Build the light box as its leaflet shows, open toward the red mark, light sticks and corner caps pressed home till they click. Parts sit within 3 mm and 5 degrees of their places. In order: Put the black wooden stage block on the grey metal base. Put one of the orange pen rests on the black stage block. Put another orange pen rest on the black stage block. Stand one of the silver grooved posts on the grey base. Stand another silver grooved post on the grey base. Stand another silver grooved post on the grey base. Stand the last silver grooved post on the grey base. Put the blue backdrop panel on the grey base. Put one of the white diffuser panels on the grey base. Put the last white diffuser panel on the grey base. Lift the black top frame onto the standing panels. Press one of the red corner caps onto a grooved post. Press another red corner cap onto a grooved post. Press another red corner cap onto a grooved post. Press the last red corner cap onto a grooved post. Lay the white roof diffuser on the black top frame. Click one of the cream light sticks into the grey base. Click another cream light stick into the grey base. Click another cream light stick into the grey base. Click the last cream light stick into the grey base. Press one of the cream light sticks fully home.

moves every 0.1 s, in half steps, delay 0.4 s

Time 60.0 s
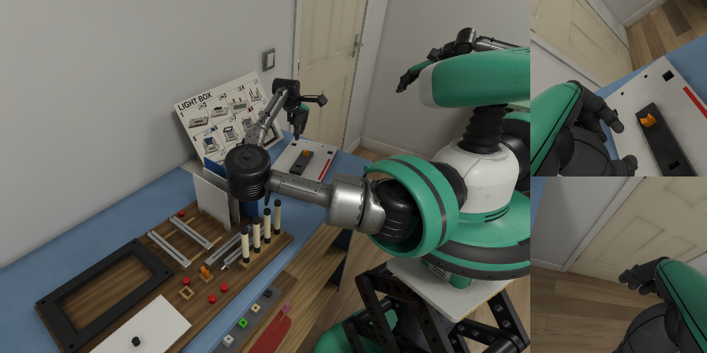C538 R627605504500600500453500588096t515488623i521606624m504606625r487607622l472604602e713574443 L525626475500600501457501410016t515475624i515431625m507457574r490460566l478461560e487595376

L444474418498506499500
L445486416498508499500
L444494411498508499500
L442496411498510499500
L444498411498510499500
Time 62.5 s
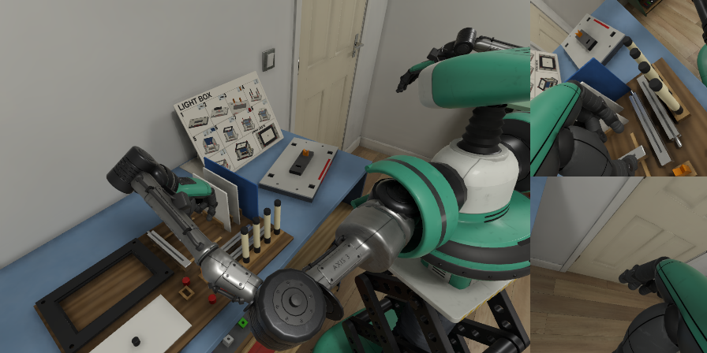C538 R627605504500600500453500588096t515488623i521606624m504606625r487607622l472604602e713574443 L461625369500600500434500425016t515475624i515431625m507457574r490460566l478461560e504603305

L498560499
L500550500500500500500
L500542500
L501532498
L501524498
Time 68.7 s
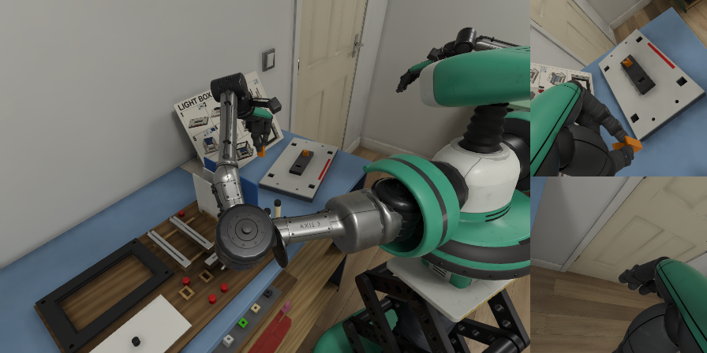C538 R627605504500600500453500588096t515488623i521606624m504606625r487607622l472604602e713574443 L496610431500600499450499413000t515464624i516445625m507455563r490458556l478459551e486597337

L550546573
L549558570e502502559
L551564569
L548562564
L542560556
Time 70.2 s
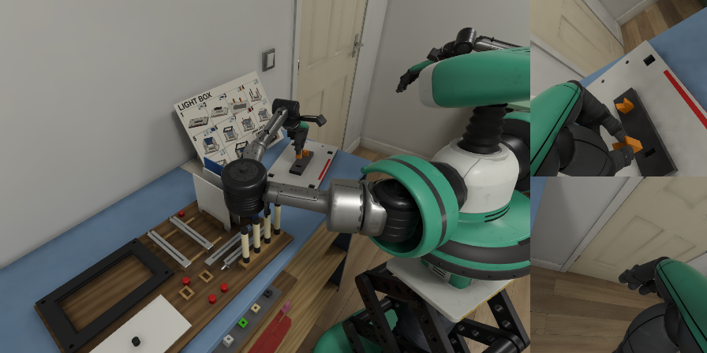C538 R627605504500600500453500588096t515488623i521606624m504606625r487607622l472604602e713574443 L527642473500600500456500410000t515464624i516445625m507455563r490458556l478459551e486601373

hold
hold
hold
hold
L500500500
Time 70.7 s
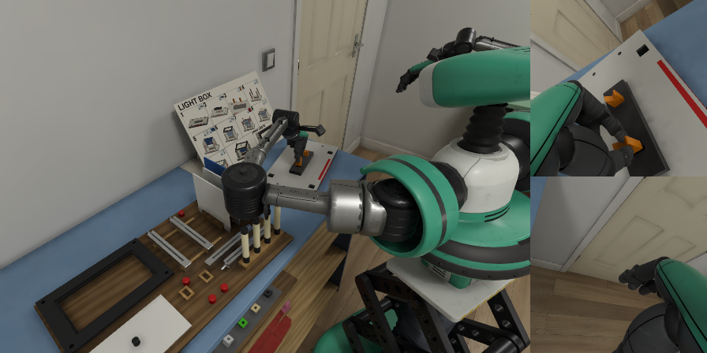C538 R627605504500600500453500588096t515488623i521606624m504606625r487607622l472604602e713574443 L527649473500600500457500410000t515464624i516445625m507455563r490458556l478459551e486603373

L500502500
L501504498
L501506498
L500508500
L500510500
L500508500
L500508500
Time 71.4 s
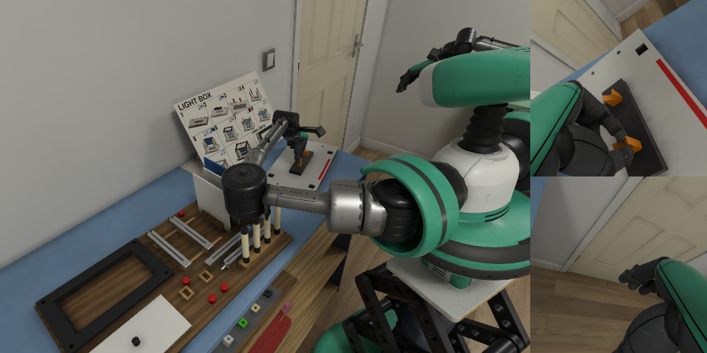C538 R627605504500600500453500588096t515488623i521606624m504606625r487607622l472604602e713574443 L527650473500600500457500410000t515464624i516445625m507455563r490458556l478459551e486603373

L500508500
L500506500
hold
L500502500
hold
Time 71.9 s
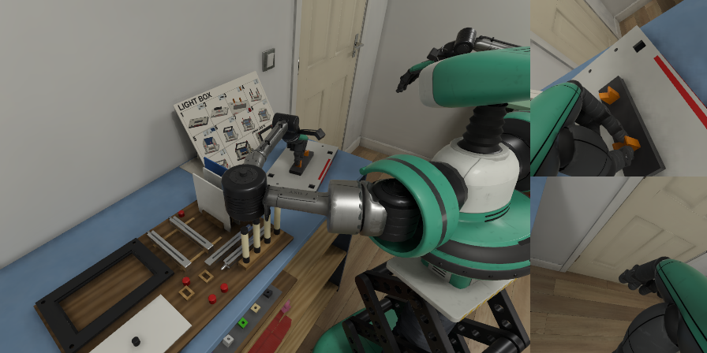C538 R627605504500600500453500588096t515488623i521606624m504606625r487607622l472604602e713574443 L527653473500600500457500410000t515464624i516445625m507455563r490458556l478459551e486604373

hold
Lt502488496i502512495r500499500
Lt501496499i501504499
Lt500501500i500499500r500501500
Lt500501500i500499500r500501500
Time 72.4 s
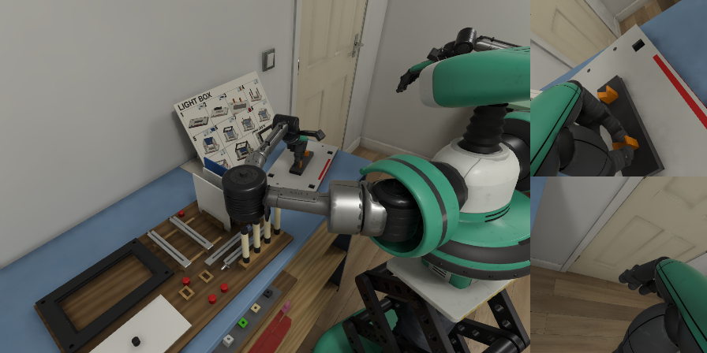C538 R627605504500600500453500588096t515488623i521606624m504606625r487607622l472604602e713574443 L527653473500600500457500410000t515464624i516445625m507455563r490458556l478459551e486605373

Lt500502500i500499500
Lt500502500i500498500
Lt500506500i499493500m500500502r500500501l500501501
Lt500510500i499488499m500501505r500502503l500501503
Lt500507500m500501504r500501506l501502506
Lm500502505
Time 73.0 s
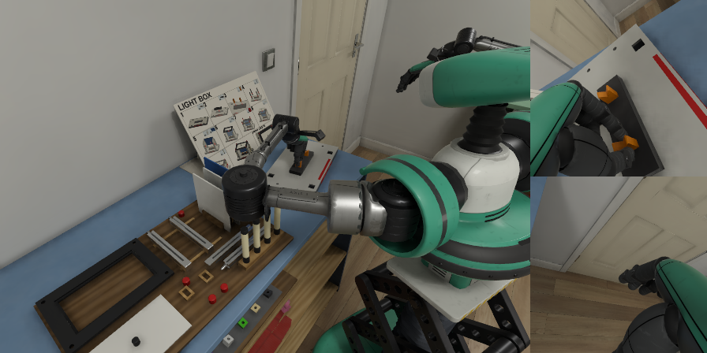C538 R627605504500600500453500588096t515488623i521606624m504606625r487607622l472604602e713574443 L527653473500600500457500410002t515466624i516443626m507455563r490458556l478459550e486605373

Lm499500506r500500503
Li500500501m499500506r500500502l500500502
Lm500500502r500500502
Lm500499502r500500502l500500502
Lr500500502l500500502
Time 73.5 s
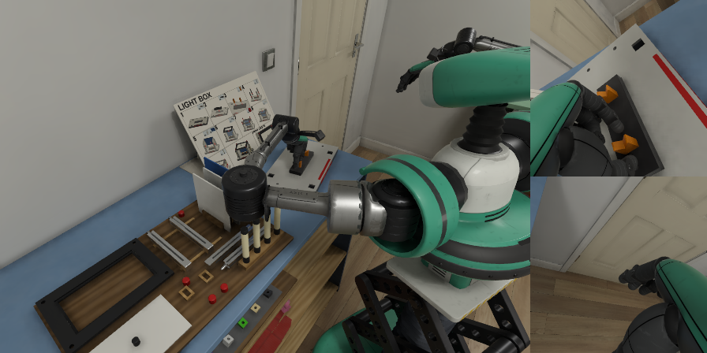C538 R627605504500600500453500588096t515488623i521606624m504606625r487607622l472604602e713574443 L527653473500600500457500410016t515475624i515431625m507457568r490459562l479461556e486605373

hold
hold
R501494498 L501494498
R501482498e501486498 L501482498e502504499
R501466498502500501500e502464492 L501466498e509504498
R501454496e501444488 L501452498502500501500e513494498
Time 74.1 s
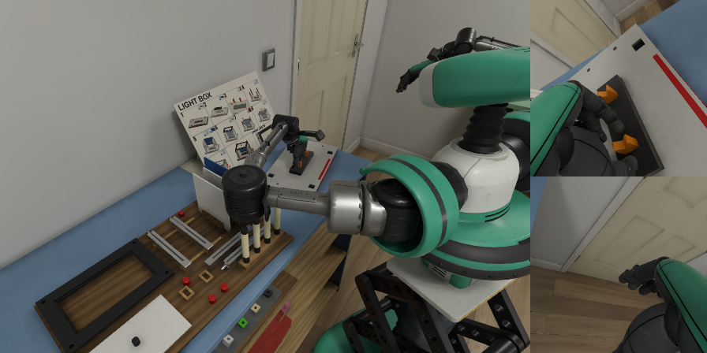C538 R627605504500600500453500588096t515488623i521606624m504606625r487607622l472604602e713574443 L527653473500600500457500410017t515475624i515430626m506456574r490459565l479461559e486605373

R503446497e498434487 L501444498e513486498
R502450499e497438489 L501450498e512482501
R500458500e498446491 L500458500e512480501
R499462502e498450493 L499462502e512478501
R499462502e497450495 L499462502e512476501
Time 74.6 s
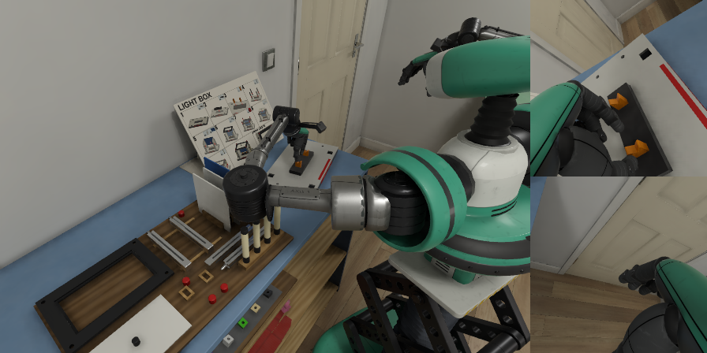C538 R628597504500600501453499588096t515488623i521606624m504606625r487607622l472604602e713567441 L527645473500600501457501410017t515475624i515430626m506456574r490459566l479461559e487604372

R500460500e497450495 L500462500e512476501
R500458500e497448495 L500460500e512476501
R500460500e497448495 L501462498e512478501
R498464501e497452497 L500464500e514480502
R498468501e498456499 L500470500e514482502
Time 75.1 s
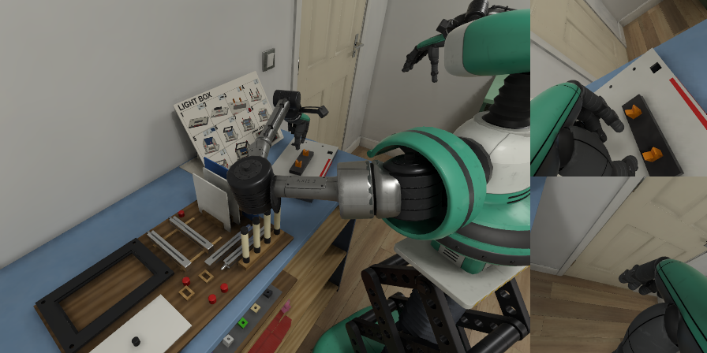C538 R628585504500600500453500588096t515488623i521606624m504606625r487607622l472604602e712552439 L527633473500600500457500410017t515475624i515430626m506456574r490459566l479461559e491599372

R499478502498500499500e500462500 L500480500e516490502
L500492500498500499500
hold
L500502500e503510503
hold
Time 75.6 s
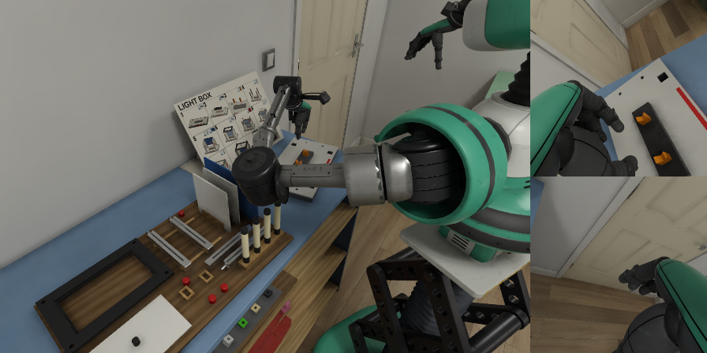C538 R627575504500600500453500588096t515488623i521606624m504606625r487607622l472604602e711538438 L527623473500600500457500410017t515475624i515430626m506456574r490459566l479461559e494593372

hold
L499496498
L495494495502496501500t500502501i500498500
L490490485500488500500
L482488474500480500500t500503500
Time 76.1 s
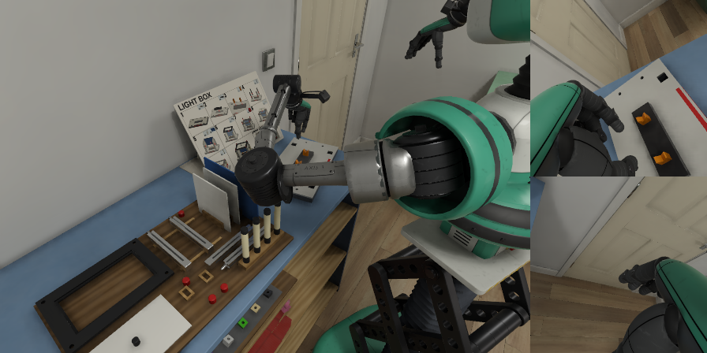C538 R627575504500600500453500588096t515488623i521606624m504606625r487607622l472604602e711536438 L527624473500600499457500410017t515475624i515430626m506456574r490459566l479461559e496594373

L474482466500472500500t500503500i500497500
L470480460500466500500t500501500i500499500
L468480460500464500500t500504500i499496500
R500500500 L469480462500466500500t500501500i499499500
L468478460498466501500t500505500i500495500
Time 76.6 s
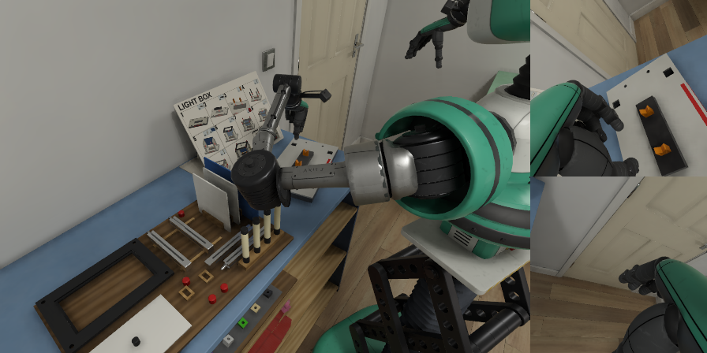C538 R627575504500600500453500588096t515488623i521606624m504606625r487607622l472604602e711536438 L524622469500600500467500406021t515478625i515428626m506456575r490459566l479461559e494593369

L466478459498464501500t500501500i500499500
L466480459500464500500t500506500i500494500
L466482457500466500500t500501500i500499500
L467482455500466500500t500506500i500494500
L466480457500466500500t500502500i500499500
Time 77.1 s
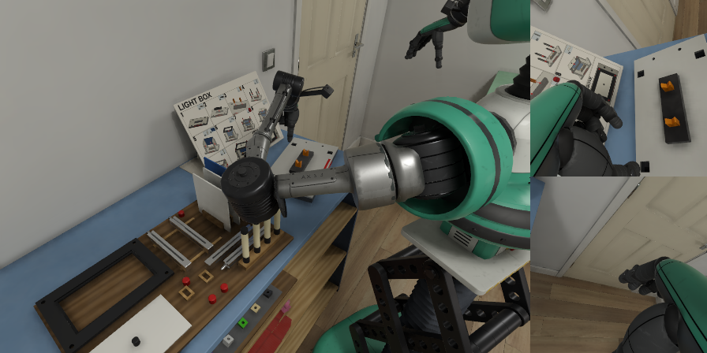C538 R627575504500600500453500588096t515488623i521606624m504606625r487607622l472604602e711536438 L515616458500600500499500400028t515482625i515424626m506456575r490459566l479461559e490589357

L465484461498466499500t500506500i500494500
L463488462498466499500t500502500i500498500
L462494460498466499500t501505500i500495500
L458498459500464500500
L458498457499464502500t500504500i500496500
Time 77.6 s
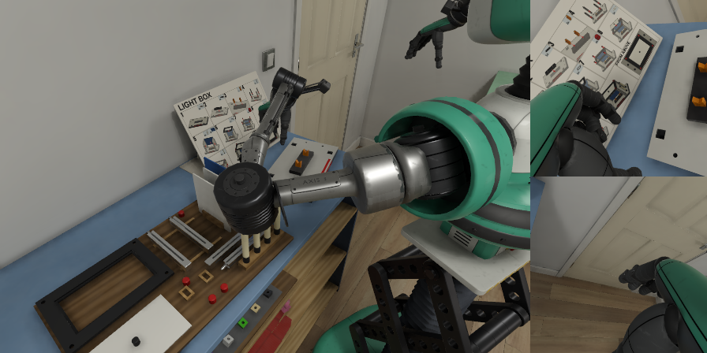C538 R627575504500600500453500588096t515488623i521606624m504606625r487607622l472604602e711536438 L506611447500600501531501405035t515487625i515419626m506456575r490459566l479461559e489584345

L458498457498464501500t500504500i500497500
L460500459498466499500
L462500460500466500500t500503500i500497500
L460500459500464500500
L460500459500464500500t500503499i500497499
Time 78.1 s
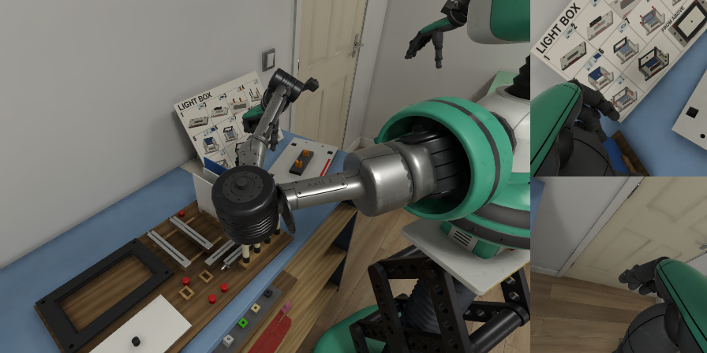C538 R627575504500600500453500588096t515488623i521606624m504606625r487607622l472604602e711536438 L495610436500600500561500420044t515493625i515412626m506456575r490459566l479461559e489579335

L460500459498466499500
L460498459498466501500t500503500i500497500
L460496459499466502500i500498500
L460494459500464500500
L460496459500464500500t500502500i500499500
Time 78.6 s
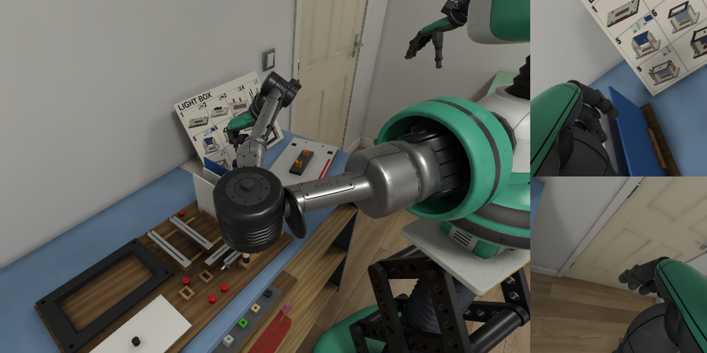C538 R627575504500600500453500588096t515488623i521606624m504606625r487607622l472604602e711536438 L485610425500600500583500444051t515498624i515408625m506456575r490459566l479461559e491574327

L462498460500466500500t500503500i500497500
L462500460498466499500
L460500459498464499500t500502500i500498500
L460500459499464502500t500502500i500498500
L460498457499466502500t500503500i500497500
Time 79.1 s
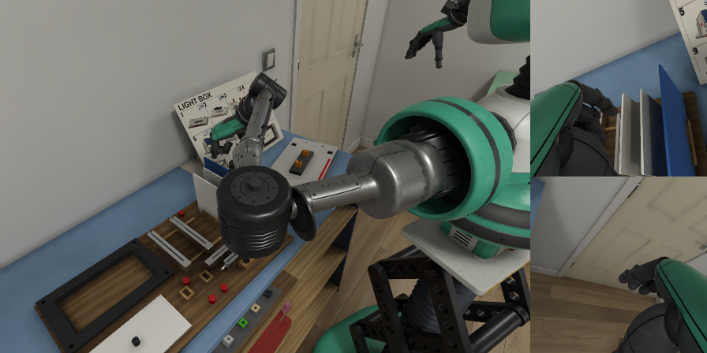C538 R627575504500600500453500588096t515488623i521606624m504606625r487607622l472604602e711536438 L474610414500600501597500474056t515501624i515405625m506456575r490459566l479461559e492570322

L460498457500466500500i500498500
L459500461500466500500t500502500i500498500
L460502459498464499500
L459504461498464499500t500502500i500499500
L457510467494466498500
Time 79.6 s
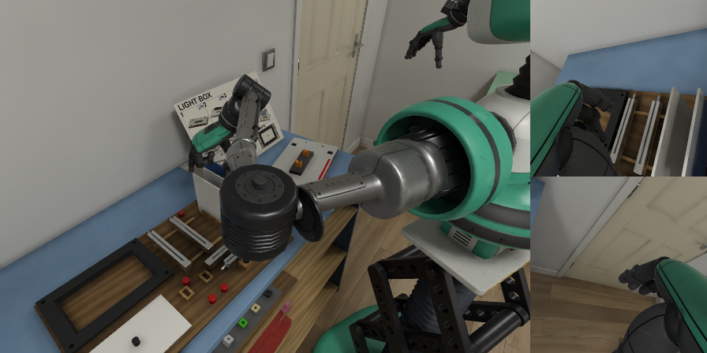C538 R627575504500600500453500588096t515488623i521606624m504606625r487607622l472604602e711536438 L463610403500600500600500506063t515506624i515400625m506456575r490459566l479461559e494567319

L454520472491468495500i500499500
L448534479488470492500
L442546484486472492500t500501500i500499500
L439552489484472491500
L440552491484472489500t500501500i500498500e485542566
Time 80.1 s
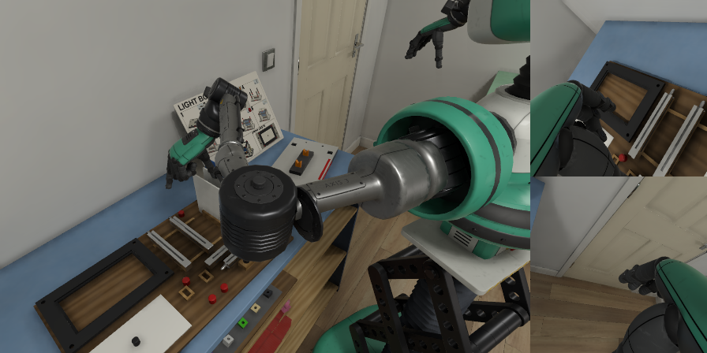C538 R628575504500600500453500588096t515488623i521606624m504606625r487607622l472604602e711536438 L451611393502600498592499538066t515508624i515398625m506456575r490459566l479461559e494567319

L443552490484472489500
L443550490484472491500t500501500
L448546491484474491500
L457536496487480494500
L475522499492488498500
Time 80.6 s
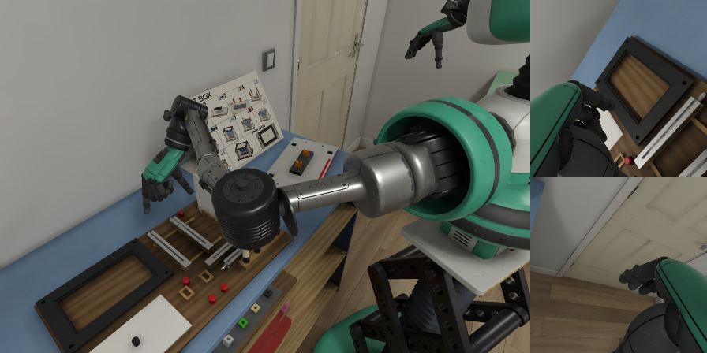C538 R627575504500600500453500588096t515488623i521606624m504606625r487607622l472604602e711536438 L436624389514598487579497562068t515509624i515397625m506456575r490459566l479461559e490578333

L490510499
L498502499
L500500500499500502500
L500500500
hold
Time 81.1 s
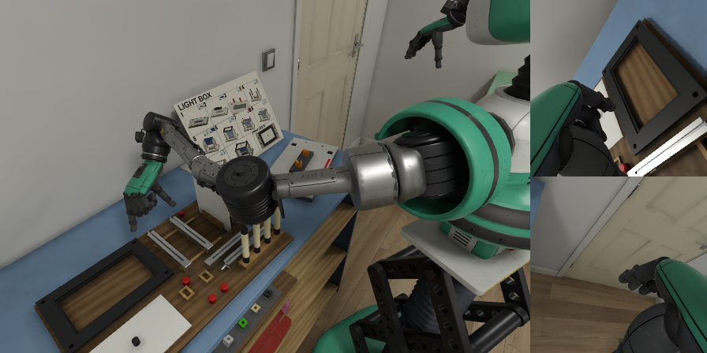C538 R627575505500600500453500588096t515488623i521606624m504606625r487607622l472604602e711536438 L426633387524595480566499575068t515510624i515398625m506456575r490459566l479461559e489585352

hold
Li502498500m500501504
Lt500501500i504497499m499496522
Li507497499m499478541
Lt500502500i507497500m500446543
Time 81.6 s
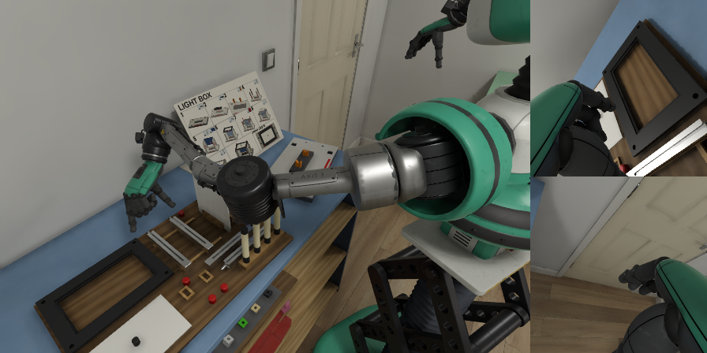C538 R627575504500600500453500588096t515488623i521606624m504606625r487607622l472604602e711536438 L426634387523595480566500575068t515510624i515398625m506456575r490459566l479461559e489586352

Lm501449525
Lm501463507
Lm501484499
hold
Lm500497500
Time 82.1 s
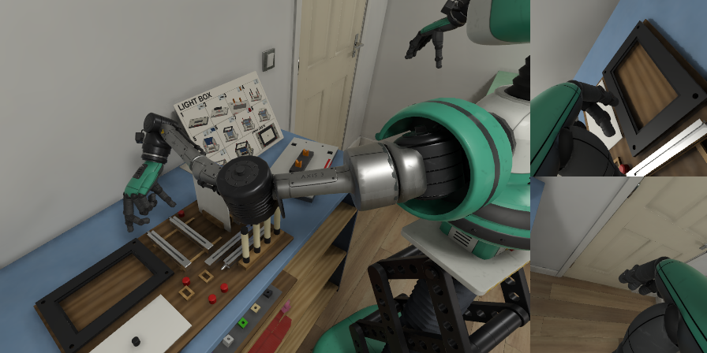C538 R627575504500600500453500588096t515488623i521606624m504606625r487607622l472604602e711536438 L426634387523595480566500575090t515512623i523394624m505419624r490459566l479461559e489586352

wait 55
Lt500499501i500501501m500502500
L500500500t500500501m500501500
Li500501500
L500502500
Lt500496501i500501500m500502500
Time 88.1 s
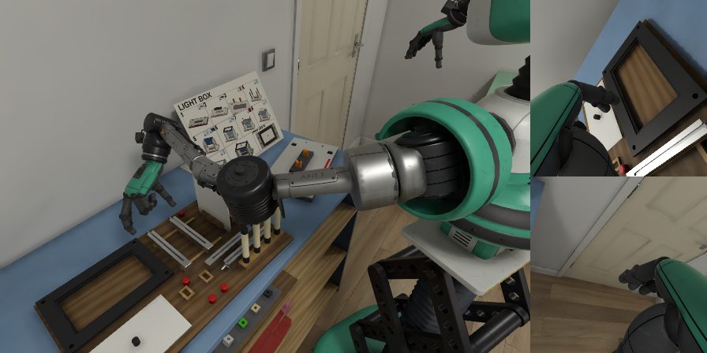C538 R627575504500600500453500588096t515488623i521606624m504606625r487607622l472604602e711536438 L426634387523595480566500575096t515512623i524394624m506393625r490459566l479461559e489585352

L499508502t500494502i500499500m500501500
L499518502t500490503i501500500m500503500r500500499l500500499
L499526502t500495501i500500499m500504500r500500501l501500500
L499530502t500496499i500506499m500509500
L499532502t500494499i500506499m500512500l500500501
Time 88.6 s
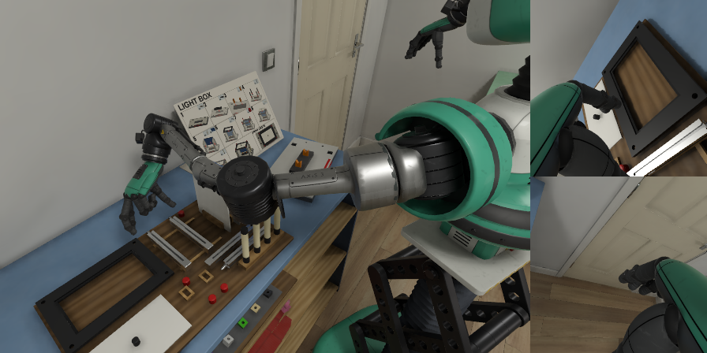C538 R627575504500600500453500588096t515488623i521606624m504606625r487607622l472604602e711536438 L426634387523595480566500575096t515511623i523400626m506395625r490459566l479461559e489586352

L500532500t500492499i500505498m500512500
L500532500t500490500i500507499m500512500
L502532501t500489500i500511500m500512500
L502532501t500489500i500512500m500512500
L500530500t500490500i500512500m500512500
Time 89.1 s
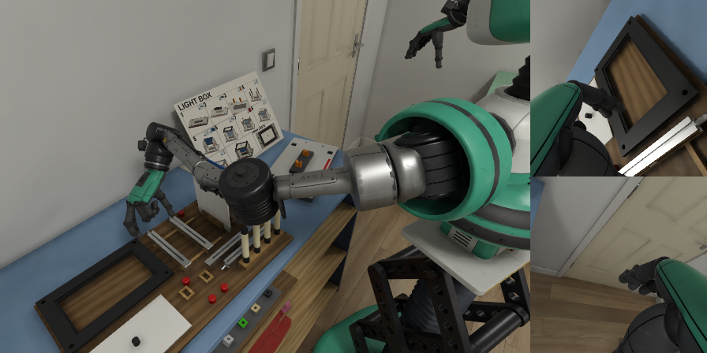C538 R627575504500600500453500588096t515488623i521606624m504606625r487607622l472604602e711536438 L426641387523595480566500575079t515500625i523407626m506405625r490459566l479461560e490588354

L500530500t500491500i500512500m500505500
L500530500t500491500i500505500m500505500
L502530501500500500500t500497500i500505500m500504500
L502530501t500496500m500504500
L502526501t501496499i500504499m500502499r500500499l500500499
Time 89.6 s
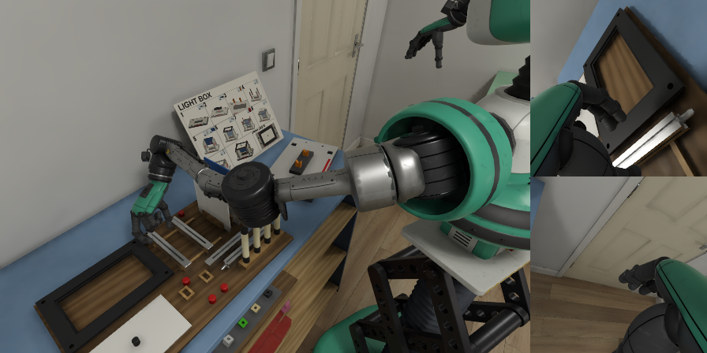C538 R627575504500600500453500588096t515488623i521606624m504606625r487607622l472604602e711536438 L426650387523595480566500575045t515484625i523422625m506425626r490459566l479461560e491591356

L500520500t500498500i500501500m500501500
L500510500
L499504502
Lr500500501l500500501
hold
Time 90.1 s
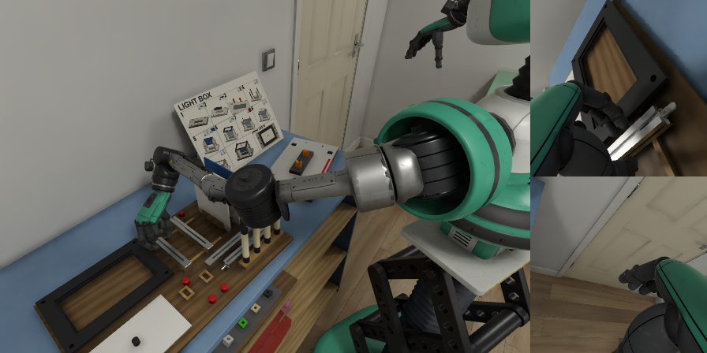C538 R627575504500600500453500588096t515488623i521606624m504606625r487607622l472604602e711536438 L426658388523595480566500575029t515475624i523431625m506431625r490459566l479461560e492594358

hold
Lt500494500i500505500m500505500
hold
Lt500494500i500506500m500505500
Lt500495500i500506500m500506500
Lt500499500i500504500m500501500
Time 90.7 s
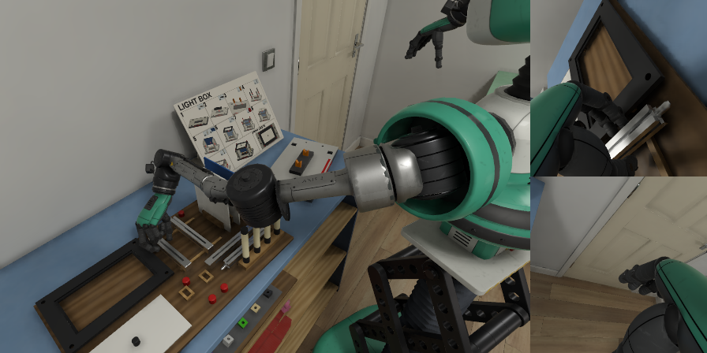C538 R627575504500600500453500588096t515488623i521606624m504606625r487607622l472604602e711536438 L426659388523595480566500575028t515475625i523432626m506432626r490459566l478461560e492595359

L500500500t501486496i499506498m500506497r500500498l501500499
Lt503472489i498512495m500512494r500500497l501500497
Lt505463482i497517493m499517492
Lm499516492r500500497l501500497
Li497519493m499518492r500500497
Lm500518491l500500498
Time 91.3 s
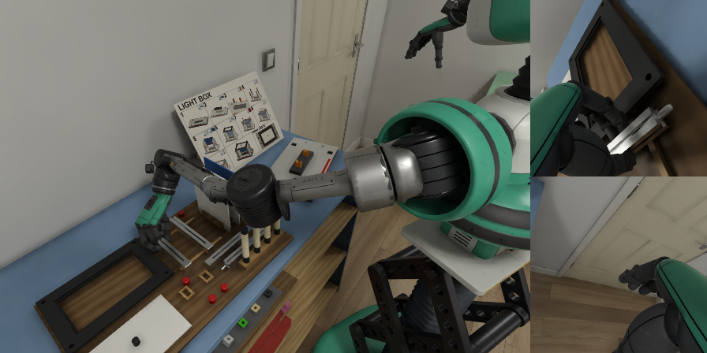C538 R627575504500600500453500588096t515488623i521606624m504606625r487607622l472604602e711536438 L426659388523595480566500575016t515469625i524438626m506437626r490459566l479461560e492595359

Li498519492r500500497l500500498
hold
L500498500r499500497l500499498
L500496500
L501490498
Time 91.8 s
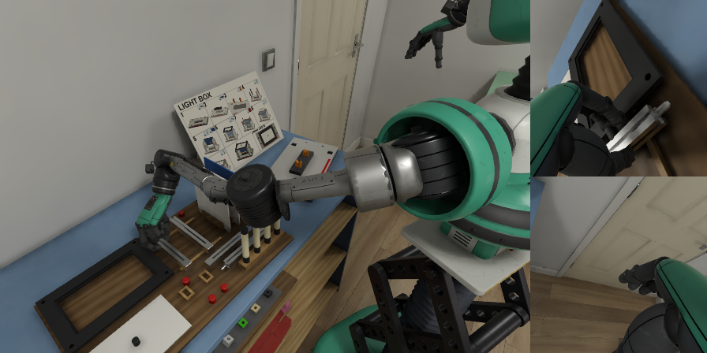C538 R627575504500600500453500588096t515488623i521606624m504606625r487607622l472604602e711536438 L426659388523595480566500575014t515466624i523438626m507438625r491460561l480461556e492595359

L499480498i496518493r500499498l500499498
L499472498
L500468500
L500468500r500498499l500499499
L499470502
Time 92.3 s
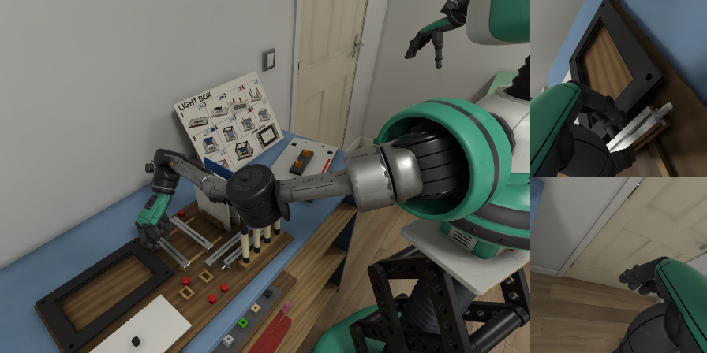C538 R627575504500600500453500588096t515488623i521606624m504606625r487607622l472604602e711536438 L426659388523595480566500575013t516467624i525439625m509438625r490460558l479460553e492594358

L500476500
L500486500
L500494500
hold
hold
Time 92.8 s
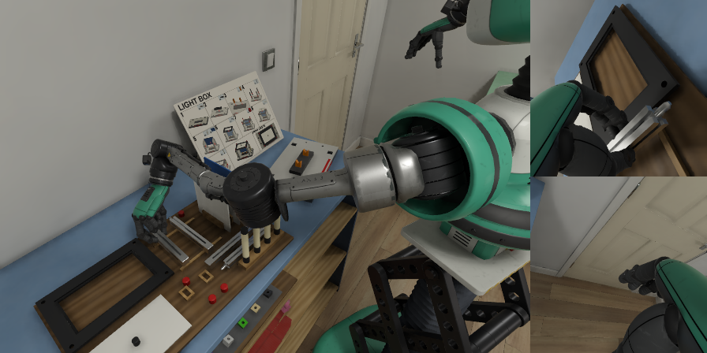C538 R627575504500600500453500588096t515488623i521606624m504606625r487607622l472604602e711536438 L426651388523595480566500575013t516467624i524439625m509438625r490457556l478458551e491592356

L502494499
L503486497502502501500
L509468492506504502500
L512446487508506500500e491470445
L518426482512508501500
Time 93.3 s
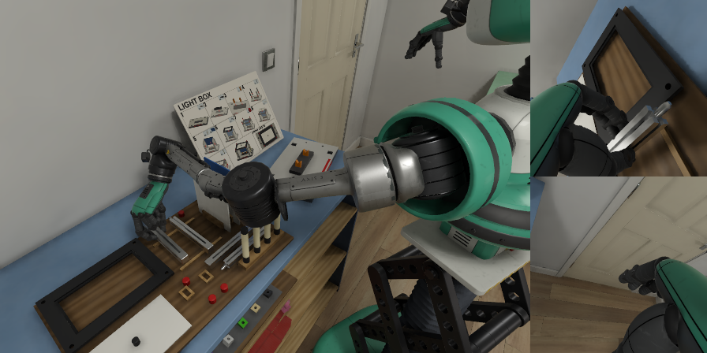C538 R627575504500600500453500588096t515488623i521606624m504606625r487607622l472604602e711536438 L426649388523595480566500575013t516467624i524439625m509438625r490457556l478458551e491591356

L522414481516508502500
L526412482518510503500
L528412489518512501500
L537416502520512502500
L544420515522512502500t505465483m496519491
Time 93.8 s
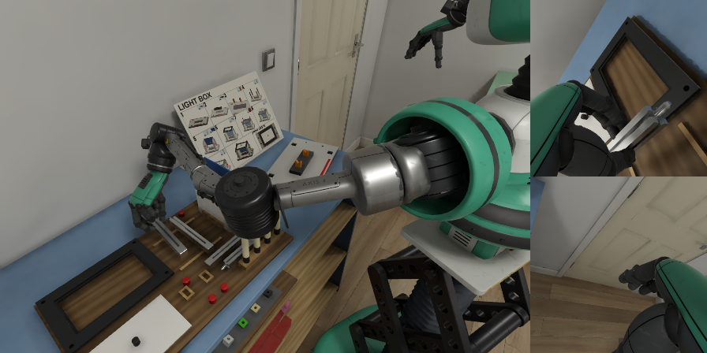C538 R627575504500600500453500588096t515488623i521606624m504606625r487607622l472604602e711536438 L429637385520597486570496572013t516467624i524439625m509438625r490457556l478458551e489586345

L548426520522514502500
L550428523524516503500
L551428527524516503500m501516492
L550426529526514505500
L550428529526514503500
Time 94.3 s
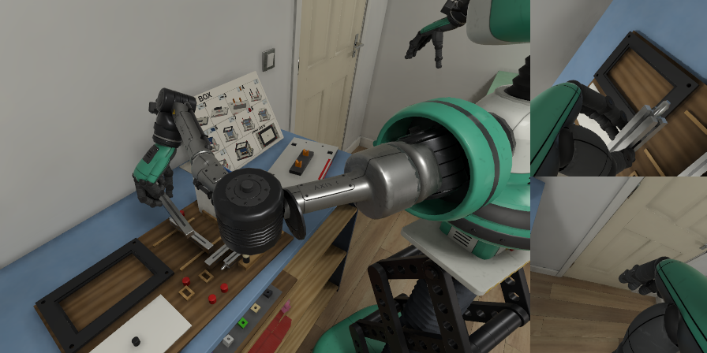C538 R627575504500600500453500588096t515488623i521606624m504606625r487607622l472604602e711536438 L438615386516599502577486562013t516467624i524438625m505438625r490457556l478458551e491574327

L552430529526516503500
L554444536526516503500
L554462543524516503500
L558480552526516503500
L562492561527516506500
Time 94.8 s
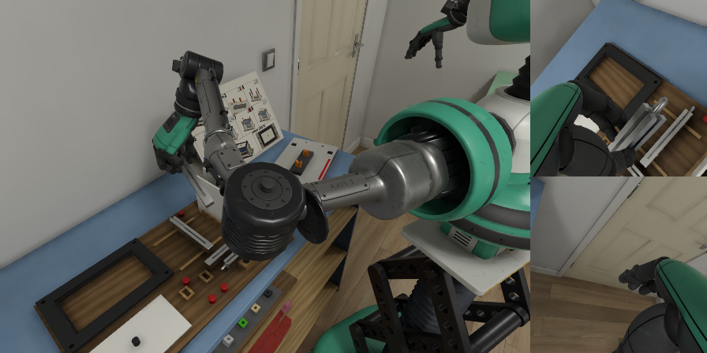C538 R627575504500600500453500588096t515488623i521606624m504606625r487607622l472604602e711536438 L451596394513597522586478546013t517467624i524438625m505439625r490457556l478458551e495565317

L563496564526516505500
L563496562526516503500t503465483
L563496562528518504500
L562496561527518506500
L560496561527516506500
